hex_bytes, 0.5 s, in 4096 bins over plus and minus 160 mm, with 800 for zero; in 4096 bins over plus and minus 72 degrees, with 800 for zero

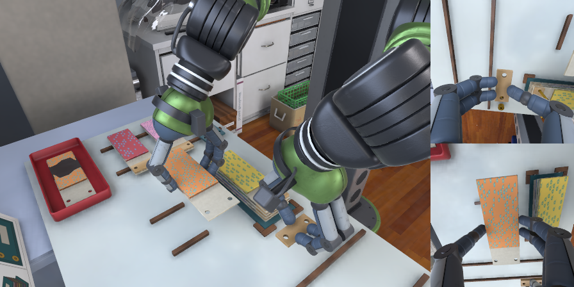R -52 332 363, 0 100 0, 81 0 59, 53, tips 0 -35 145, 12 35 146, -12 35 147. L 101 346 258, 2 100 -2, -60 3 80, 14, tips 0 15 129, 12 -16 131, -12 -16 131. Base. Camera 446, -2 60 80, 100 3 0

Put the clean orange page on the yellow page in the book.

7FBA767F3800800800B15800800800800800800800800800800800800800800800FFF800800800800800800800800800800800800
